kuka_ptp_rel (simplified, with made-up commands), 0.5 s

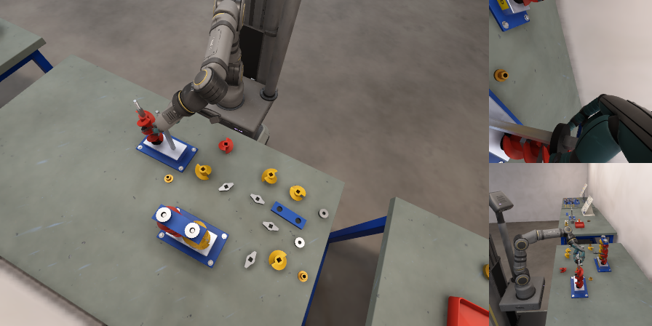R joints -20 2 0 92 -51 77 32, 463 -13 956, -18 -59 -79, 95 -30 0, 22, tips 12 14 104, 13 60 105, 5 37 53. Torso joints 314. Base. Camera 707 327 1502, -41 -12 -90, -44 90 8

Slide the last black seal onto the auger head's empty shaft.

PTP_REL {A1 0.01, A2 4.02, A3 0.11, A4 15.81, A5 -6.14, A6 -11.59, A7 17.26}
GRIP(7.1)
